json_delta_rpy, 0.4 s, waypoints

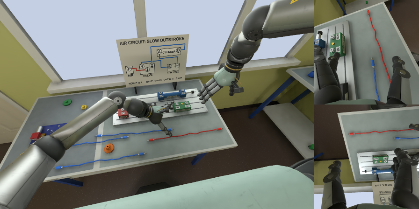R 466 -357 269, 0 0 -100, 0 100 0, 126, tips 0 -75 145, 23 74 147, 0 74 147, -23 74 147. L 467 -149 105, -2 -74 -68, -93 25 -25, 126, tips 0 76 145, 23 -102 129, 0 -74 147, -23 -102 129. Base. Camera 129 -15 700, 61 -11 -79, -18 -98 0

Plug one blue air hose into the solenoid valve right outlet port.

{"right": {"position": {"x": 0.2, "y": 0.0, "z": 0.2}, "rotation": {"roll": -0.1, "pitch": -0.1, "yaw": 0.0}}, "left": {"position": {"x": -2.2, "y": 7.0, "z": -25.9}, "rotation": {"roll": 1.7, "pitch": 10.3, "yaw": 11.3}, "thumb": {"thumb_x": 0.0, "thumb_y": 0.2, "thumb_z": -0.1}, "index": {"index_x": 0.0, "index_y": -0.4, "index_z": -0.2}, "ring": {"ring_x": 0.0, "ring_y": -0.4, "ring_z": -0.2}}, "base": {"forward": -0.1, "left": 0.1, "turn_left": 0.0}}
